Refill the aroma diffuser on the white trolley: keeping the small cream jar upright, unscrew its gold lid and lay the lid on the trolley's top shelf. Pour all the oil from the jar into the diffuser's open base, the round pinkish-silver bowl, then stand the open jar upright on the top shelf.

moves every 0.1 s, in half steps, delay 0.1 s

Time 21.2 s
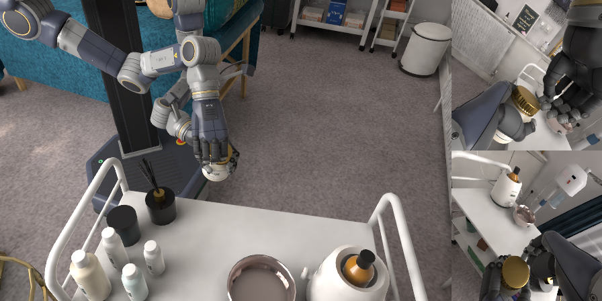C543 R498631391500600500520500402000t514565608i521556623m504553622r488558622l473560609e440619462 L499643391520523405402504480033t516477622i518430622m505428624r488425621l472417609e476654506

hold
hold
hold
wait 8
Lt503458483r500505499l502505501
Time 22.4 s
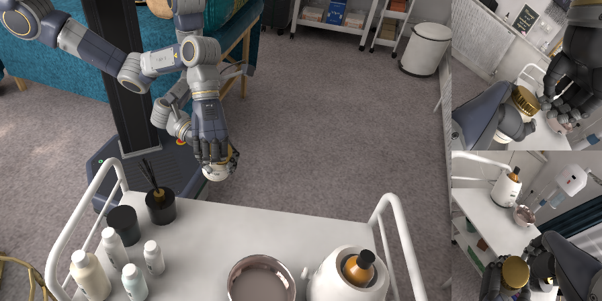C543 R498631391500600500520500402000t514565608i521556623m504553622r488558622l473560609e440619462 L499643391520523405402504480033t516477622i519430622m505428624r488425621l472417609e476654507

hold
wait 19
Li501521496m500506499l502505501
hold
hold
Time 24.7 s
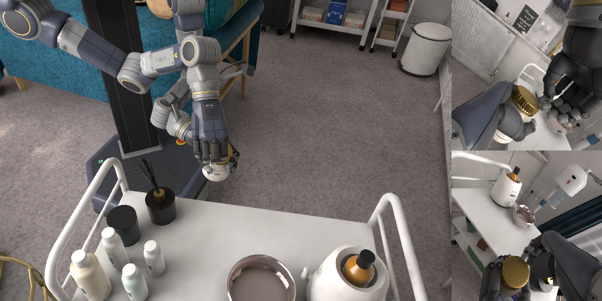C543 R498631391500600500520500402000t514565608i521556623m504553622r488558622l473560609e440619462 L499643391520523405402504480033t516477622i519429623m505428624r488425621l473416609e476654507

hold
hold
hold
hold
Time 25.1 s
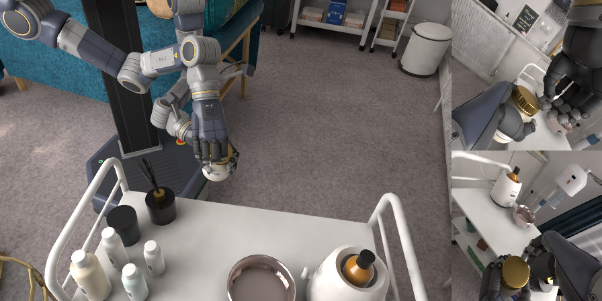C543 R498631391500600500520500402000t514565608i521556623m504553622r488558622l473560609e440619462 L499643391520523405402504480033t516477622i519429623m505428624r488425621l473415609e476654507

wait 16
R500502508
R498496500
R496486493
R497456495502508500500
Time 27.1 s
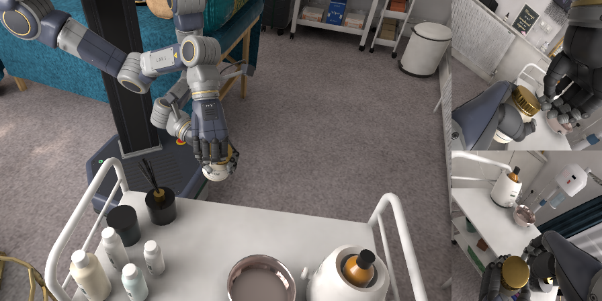C543 R497631391500600500520500402000t514565608i521556622m504553621r488558622l473560609e440619461 L499642391520523405402504480033t516477622i519429623m505428624r488425621l473416609e476654506

R496430501500520500500t506510494i498476489m501490497r500497500l500497500 L498498499
R495438505500534500500t501474516i500506503m500504504 L499496496502506500500
R494456508500546500500t501476516i500504504m500502504r500495500l500495500 L500496492502514500500
R494464508500550500500t500477515i499502503m500499503r500495500l500495500 L502498485500526500500
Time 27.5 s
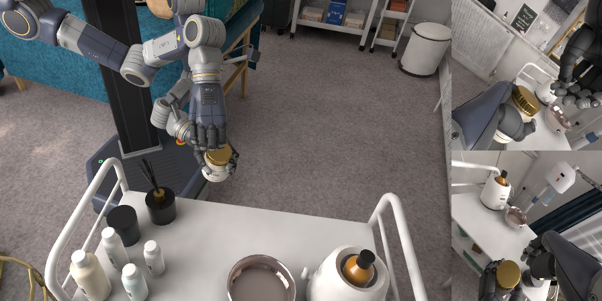C543 R497618391500600500501500400000t515563611i522557624m504553624r488555622l472557609e445608459 L498642390516524404401504484033t516477622i519429623m505428624r488425621l473416609e476654507

R494466508500550500500t500481511i499496500m500497501 L505498478500538500500
R494468508500548500500t500482510i498492499 L504496474500544500500
R493470506500546500500t502491505i498489496m500495497 L503498472502546500500
R495476505500538500500t504510494i497478491m501489494 L502496477500540500500
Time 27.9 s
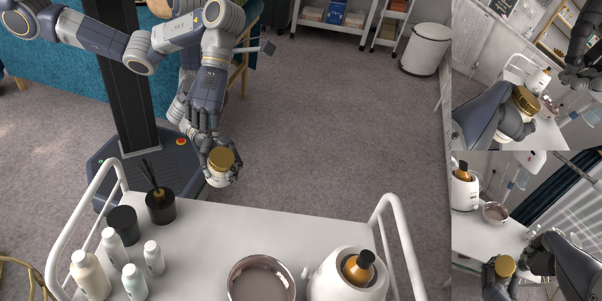C543 R496611392500600500464500407000t514560616i522558627m504552626r488551622l472553609e449597455 L498643384488525404401504513033t516477622i519429623m505428624r488425621l473416609e473654511

R495482505500528500500t508526479i496467482m502484490 L502492483498530500500
R495486503500522500500t509528477i496468482m502484490 L502494485500526500500
R497486503500518500500 L502496483500526498500
R497488503500514500500t508525478i497474485m502486492 L501498479498526499500
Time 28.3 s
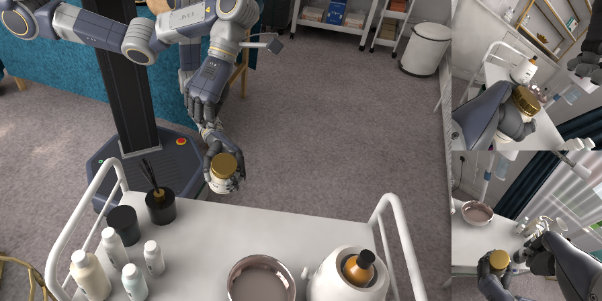C543 R495608393500600500446500416000t514562615i522550624m503549624r488551622l472553609e450590453 L499642380468524408406503534033t516477622i519429623m505428624r488425621l473416609e473654509

R497492503500510500500 L502498477496526499500
R497494503502508500500 L500498477494526500500
R497494503502506500500t508524479 L498500476492524500500
L499504471487522499500e523498469
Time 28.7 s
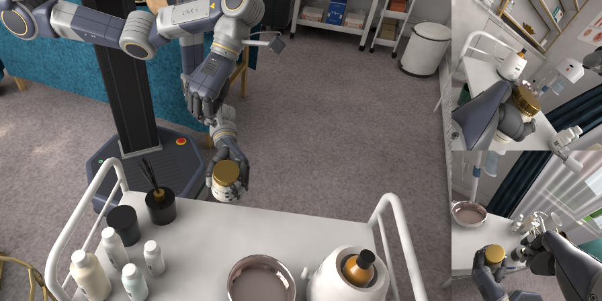C543 R495606393500600500438500421000t514564614i522550624m503549624r488551622l472553609e450586451 L499643375450521416415505552033t516477622i519429623m505428624r488425621l473416609e477654503

L498510469485520498500
L498514468483518498500i500522494m501505498r500506498l501505501
L502520475485512500500
L501530487490506501500
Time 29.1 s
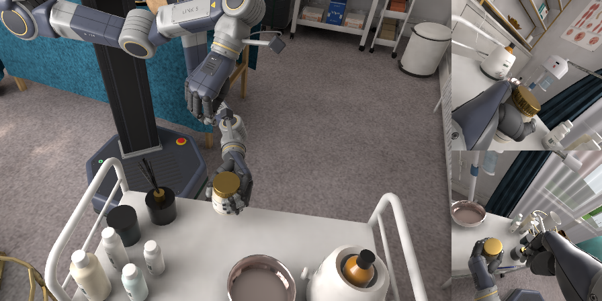C543 R495606393499600501437500422000t513564614i522550624m503548624r488551622l472553609e450585451 L498645368438513423424512564033t516477622i519430623m505428624r488425621l473415609e483654496

L499532494t503459484i501521495r501507498
L498522499
L498512500
hold
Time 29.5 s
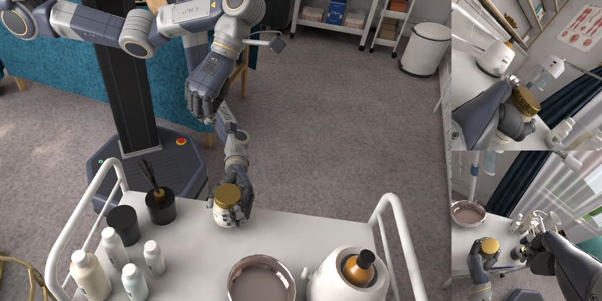C543 R495606393499600501437500422000t513564614i522550624m503548624r488551622l472553609e450585451 L499652366435509424426515565032t516477622i520430623m506428624r488425621l473415609e484653494

hold
hold
Rt507518486i497481490m502492495r499504501l499503501 L499510502
Rt503489505i500504501m500512502r499516503l497515503 L500520502498502500500
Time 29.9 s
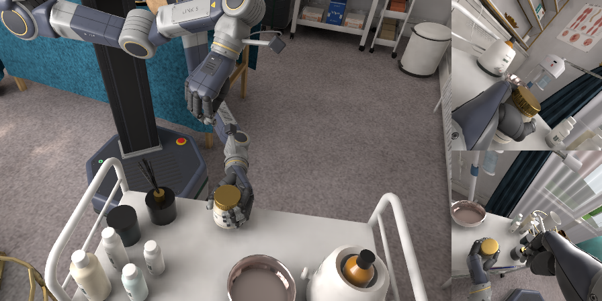C543 R495606393499600501437500422000t514564614i522550624m503548624r488551622l472553609e450585451 L499652366435509424426515565032t516477622i520430623m506428624r488425621l473415609e484653494

Rt501452512i500532504m498531503r499535501l498533501 L500520502
Rt499442511i500536502m499542501r500536499l499534498 L500514502498500500500
Ri499537500r501525498l502523496 L499510502
Rt500468500i498520498m501519499r501513498l502512496 L499506502
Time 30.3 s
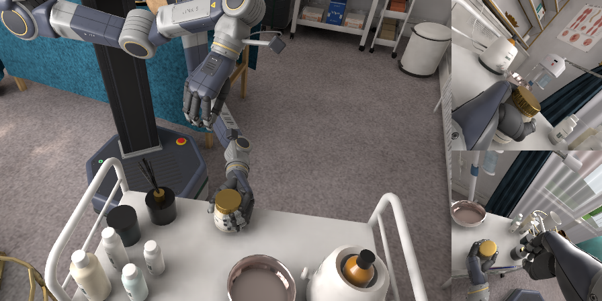C543 R495606393499600501438500422046t515521626i523580627m503582627r487586623l470587610e450585451 L499657366435507424426515565032t516476622i520430623m506428624r488425621l473415609e483653493

Rm501506499l502506497
hold
Rl501502499
R498498500m500501500l501499501
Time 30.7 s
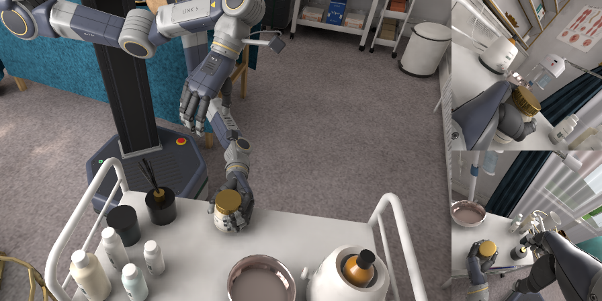C543 R495606393499600501438500422079t515500625i521594626m504593625r487594622l472595607e450585451 L499657366435507425426515565032t517476622i520430623m506428624r488425621l473416609e483653493

hold
Rl501500500 Lt500468490i500516497m500504499r500505499l500503501
Rl500501500 Lt500489498i500506499m500501500r500502500l500501500
Lt500501500i500499500m500499500r500499500l500499500
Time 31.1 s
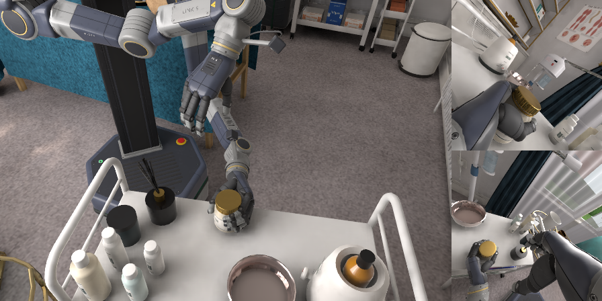C543 R495606393499600501437500422079t515499625i521594626m504594625r487594622l473594607e450585450 L499657366435507425426515565033t517477622i520430623m506428624r488425621l473415609e483653493

Lt500501500i500498500m500498500r500498500
L496502501500500500500t500502500i500498500m500497500r500497500l501499501
L496502501t499502500i500497500m500496500r500496500l500495499
Lt498513502i500486502m499487501r500487500l500493498
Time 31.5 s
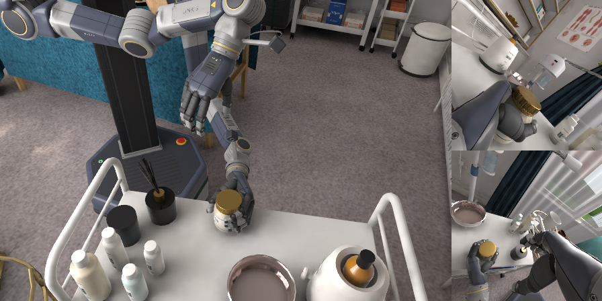C543 R495606393499600501438500422079t515499625i521594626m504594625r487594622l472595607e450585450 L499657366435507424426515565039t518480622i520426623m506426624r488423621l473413609e483653493

Lt497525501i500476502m499479501r500480501l499485493
Lt497534497i501475501m499474500r500477501l499485493
Lt498524497m499480500l499489494
Lt500509499i501491499r499491499l499496498
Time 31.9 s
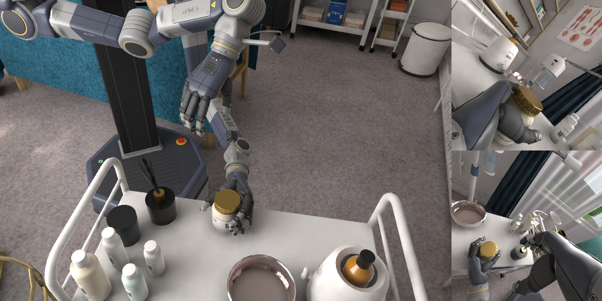C543 R495606393499600501437500422079t515499625i521594626m504594625r487594622l472595607e450585450 L499658366435507425426515566085t515505624i520404625m505405626r488403622l473399604e483653493

Lt500498501r499496499
Ll499500500
Lt500498501i500499500
hold
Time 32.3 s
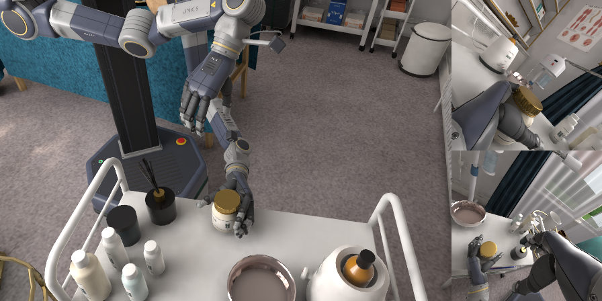C543 R495606393499600501437500422079t515499625i521594626m504594625r487594622l472595607e450585450 L499657366435507425426515565096t515513623i521395624m504394625r487394621l472395602e483653493

hold
hold
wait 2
L503498503504500499500
L506500507508498500500
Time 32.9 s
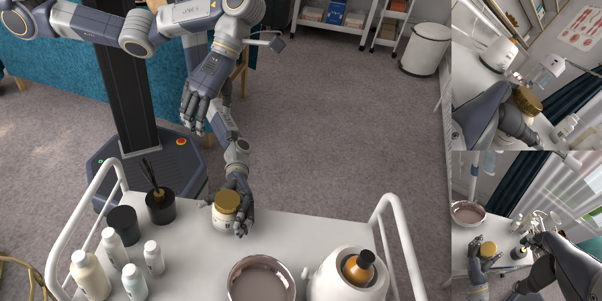C543 R495606393499600501437500422079t515499625i521594626m504594625r487594622l472595607e450585450 L499657367435507425426515566096t515512623i521395625m504394625r487394621l472396602e483653493

L511500512513498501500
L515500517519500501500
L517498518521498501500
L518500516521498501500
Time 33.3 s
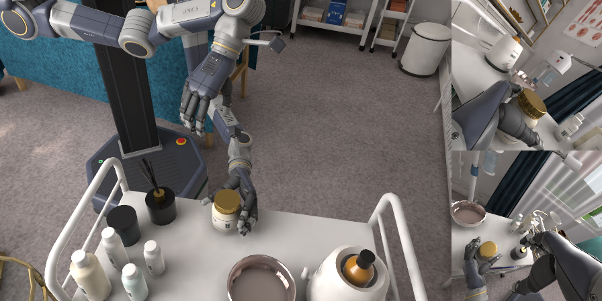C543 R495606393499600501437500422079t515499625i521594626m504594625r487594622l472595607e450585450 L502658369436516425425506566096t515512623i521395625m504394625r487394621l472396602e484654496

L513500511516498500500
L508500508510498499500
hold
hold
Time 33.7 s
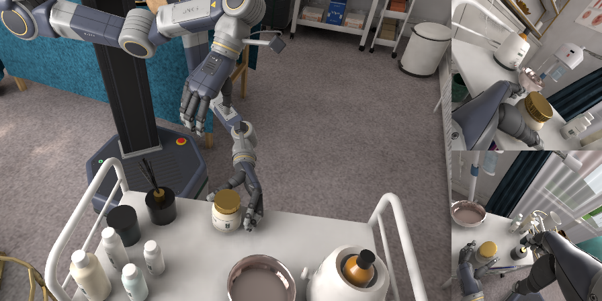C543 R495606393499600501437500422079t515499625i521594626m504594625r487594622l472595607e450585450 L505659372437523426424499565096t515512623i521395625m504394625r487394621l472396602e484654497

hold
L495498503t500493502i500505501m500505500r500506500l500503502
L493498506
Lt500494501r500506500
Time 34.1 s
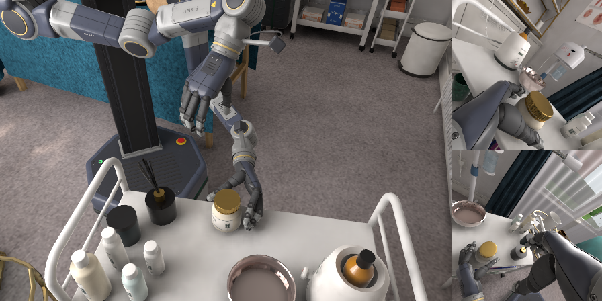C543 R495606393499600501437500422079t515499625i521594626m504594625r487594622l472595607e450585450 L505659372437523426424499565096t515509624i521400626m504397625r487397621l472397603e484654497

Lt500496500i500499499m500505500r500506500l500502501
L498498500i500497498m500505500r500506500l500503501
Li500494498m500505500r500506500l500502501
Lt500498500i500491498m500505500r500506500l500499500
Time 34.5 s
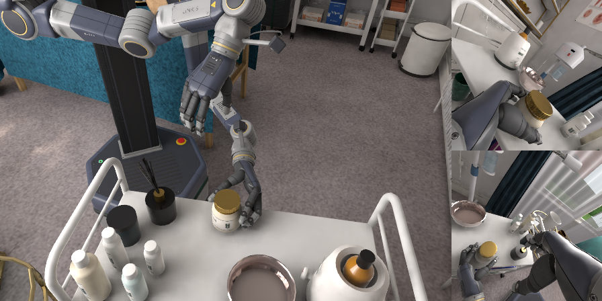C543 R495606393499600501437500422079t515499625i521594626m504594625r487594622l472595607e450585450 L505659372437523426424499565084t515503625i521405627m504403625r487404621l472401605e483654498

Lt500497500m500505500r500506500l500502501
Lt500496500m500505500r500506500l500501501
Lt500496500m499505500r500506500l500505502
Lt500496500m499505500r500506500l500505502
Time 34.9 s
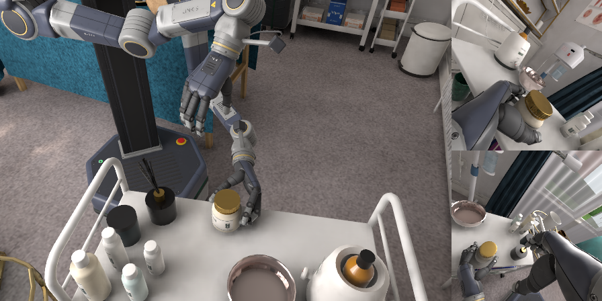C543 R495606393499600501437500422079t515499625i521594626m504594625r487594622l472595607e450585450 L505659372437523426424499565080t515499625i521398626m504409625r487413621l473404607e483654498

Lt500496500m500505500r500505500l500505502
Lt500496500m500505500r500500501l500506501
Lt500496500m500505500r500499500l500504500
Lt500500499m500500499r500495500l499499500
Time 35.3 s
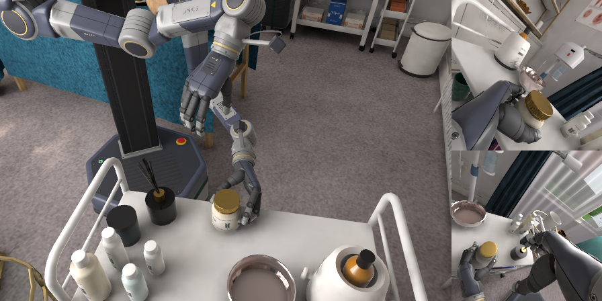C543 R495606393499600501437500422079t515499625i521594626m504594625r487594622l472595607e450585450 L505659372437523426424499565075t515496625i521398625m504414625r487415622l473413610e483654497

Lt501478499i500510502m500506499l499493498
Lt503456492i499523504m500512498
Lt505442483i499531503m501518497r500501500
Lt504447483i499524501m501523496r500504500
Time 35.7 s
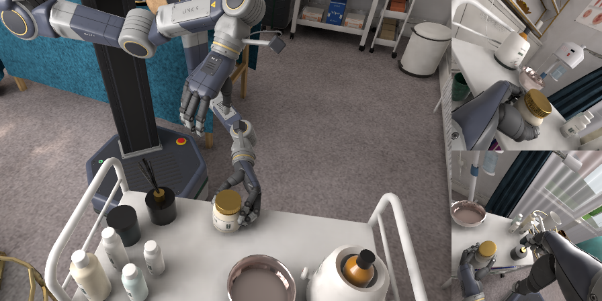C543 R495606393499600501437500422079t515499625i521594626m504594625r487594622l472595607e450585450 L504659372437523426424499565065t516490625i521409628m503411625r487410621l473409608e483654498

L498498500t504446480i500526498m501527494r501509500l500503501
hold
hold
Lm501528494r500508500
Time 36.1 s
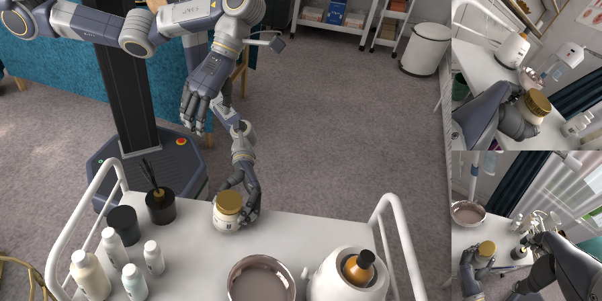C543 R495606393499600501437500422079t515499625i521594626m504594625r487594622l472595607e450585450 L505659372437523426424499565063t517488625i521410628m503411625r488412621l473411609e483654498

hold
hold
hold
hold
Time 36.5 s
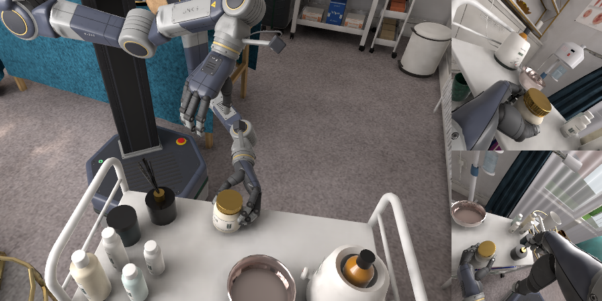C543 R495606393499600501438500422079t515499625i521594626m504594625r487594622l472595607e450585450 L505659372437523426424499565062t517488625i521410627m503411625r487412622l473411609e483654498

Lt501447480
L498492500
L498486500
L499472502
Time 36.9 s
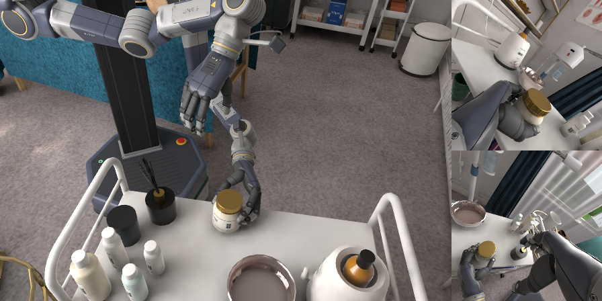C543 R495606393499600501437500422079t515499625i521594626m504594625r487594622l472595607e450585450 L504658372437523426424499565062t516488625i521410627m503411625r487412622l473411609e483654497

L499462504
L497456511500490500500
L492454518500480500500
L487466524500472500500
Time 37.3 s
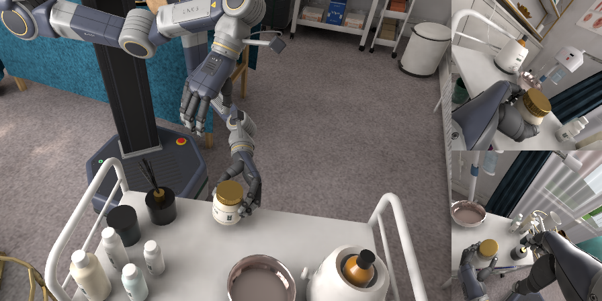C543 R495606393499600501437500422079t515499625i521594626m504594625r487594622l472595607e450585450 L504649374442524422419499559062t516488625i521410627m503411625r487412622l473411609e481654500

L486480526500468500500
L486488526498470500500
L489492523498474500500
L489494521500476500500
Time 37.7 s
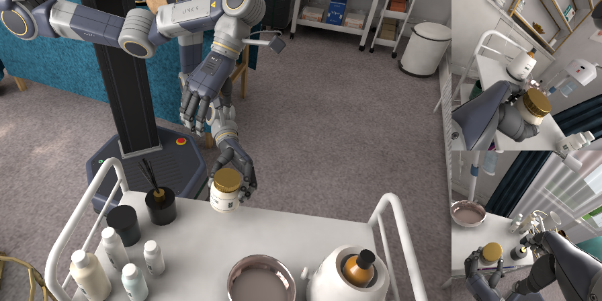C543 R495606393499600501437500422079t515499625i521594626m504594625r487594622l472595607e450585450 L502646380462523411408499539062t516488625i521410627m503411625r487412622l473411609e473654507

L488492519500476500500t501447480m502528494
L488492519500476500500
L489492521500474500500
L488492526500470500500
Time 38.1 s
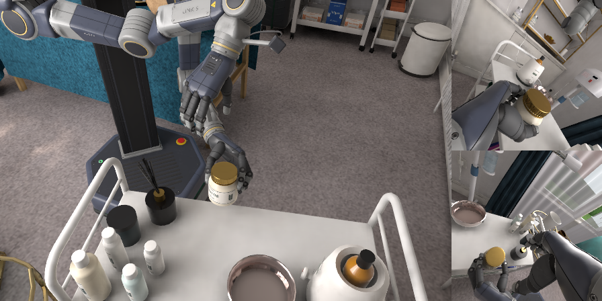C543 R495606393499600501437500422079t515499625i521594626m504594625r487594622l472595607e450585450 L501645384479524405402499521062t514488625i521411627m504411625r487412622l473411609e472654512

L488490526498466499500
L488490526498466499500
L488492526498466500500
L488492526500468500500
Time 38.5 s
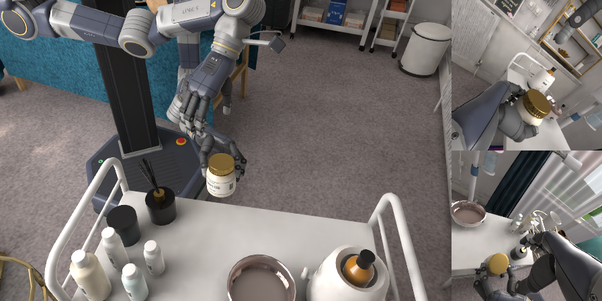C543 R495606393499600501437500422079t515499625i521594626m504594625r487594622l472595607e450585450 L499644390504523403400499495062t514488625i521411627m504411625r487412622l473411609e473654512

L489494521500474500500
L493496512500482500500
L496496507500490500500
hold
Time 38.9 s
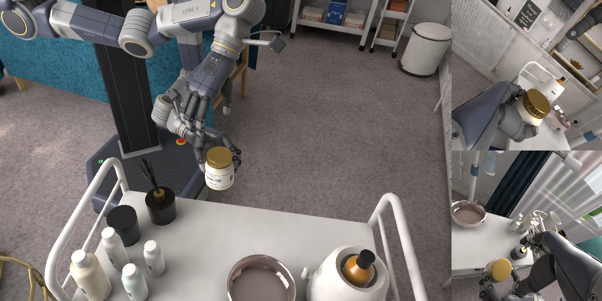C543 R495606393499600501437500422079t515499625i521594626m504594625r487594622l472595607e450585450 L498643393519523404402499481062t514488625i521411627m504411625r487412622l473411609e475654509

hold
hold
R500514500 L498498500504500499500
R504530501 L499498502506500499500
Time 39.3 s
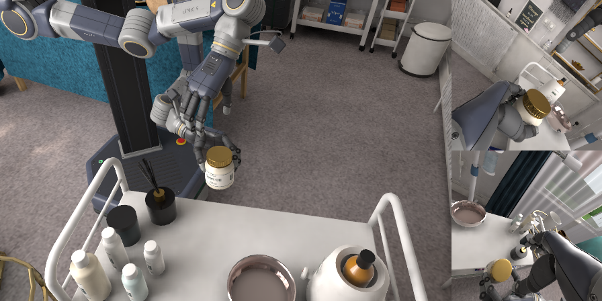C543 R495606393500600501437500422080t515499625i521594626m504594625r487594622l472595607e450585450 L498643393519523405402499480062t514488625i521411627m504411625r487412622l473411609e475654509

R506550500500502498500 L499498504508500498500
R509566502 L499498504508500498500t504447480i499523499r501508499
R511570501
R508564500
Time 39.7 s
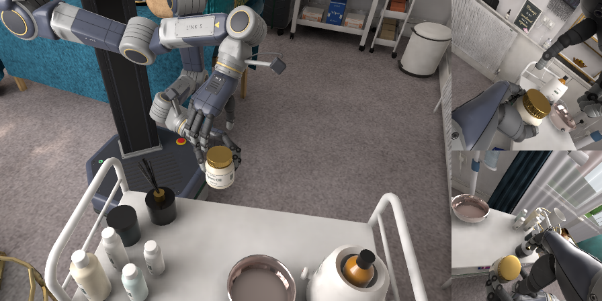C543 R498619393500600501437501422080t515499625i521594626m504594625r487594622l472595607e449590451 L498643394519528406402501481062t514488625i521411627m504411625r487412622l473411609e476654508

R504554501
R500542502e499514504
R498528500
R498516500
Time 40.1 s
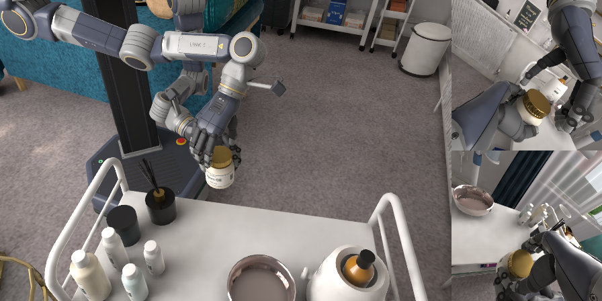C543 R499630393500600501437501423080t515499625i521594626m504594625r487594622l472595607e448594451 L498643394519528406402501481062t514488625i521411627m504411625r488412621l473411609e476654508

R496508501
hold
Lt505447480
hold
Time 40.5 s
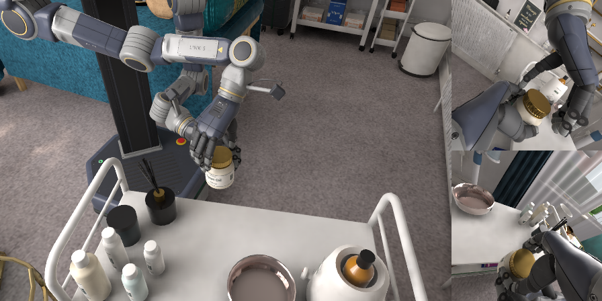C543 R499632393500600501437501423080t515499625i521594626m504594625r487594622l472595607e448595451 L498643394519528406402501480062t514488625i521411627m504411625r488412621l473411609e476654508

Rt500502500i500497500m500496500r500497500l500499501
Rt500503500i500496500m500495500r500496500l500498501
Rr500496500l500497501
Rt500504500i500496500m500495500r500496500l500495502
